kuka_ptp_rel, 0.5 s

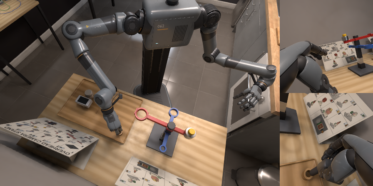R joints 21 95 -56 118 47 -24 45, 515 -370 138, 0 0 -100, 97 24 0, 19, tips 16 28 123, 25 62 124, 6 63 124, -13 41 58. L joints 7 19 39 95 93 -96 -43, 494 353 208, 15 -73 -67, -68 41 -60, 96, tips 17 13 122, 29 -106 123, 6 -107 125, -18 -107 121. Torso joints 745. Base. Camera 795 -291 976, -50 9 -86, 16 99 1

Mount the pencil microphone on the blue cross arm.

R: PTP_REL {A1 5.21, A2 -0.27, A3 -1.41, A4 0.44, A5 8.41, A6 -1.53, A7 -8.83}
R: GRIP(4.4)
R: SET_thumb({thumb_x -0.7, thumb_y -6.3, thumb_z 3.9})
R: SET_index({index_x 0.0, index_y 4.0, index_z 2.1})
R: SET_middle({middle_x 0.0, middle_y 3.1, middle_z 2.4})
R: SET_ring({ring_x -0.2, ring_y 1.0, ring_z -0.8})
L: PTP_REL {A1 0.05, A2 0.04, A3 0.00, A4 -0.13, A5 0.00, A6 -0.01, A7 -0.05}
